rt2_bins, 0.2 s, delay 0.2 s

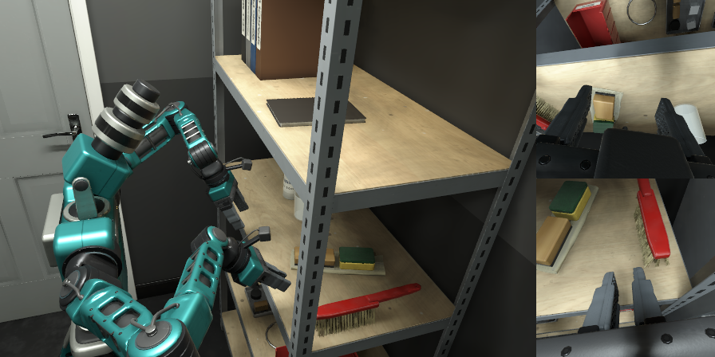R 449 -226 112, 77 -6 -64, 0 -100 9, 20. L 418 37 117, 44 -18 -88, 37 93 0, 76. Camera 183 -883 813, 27 81 -52, 95 -30 4

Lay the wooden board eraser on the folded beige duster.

1 128 128 128 128 128 128 202 128 128 128 128 128 128 48
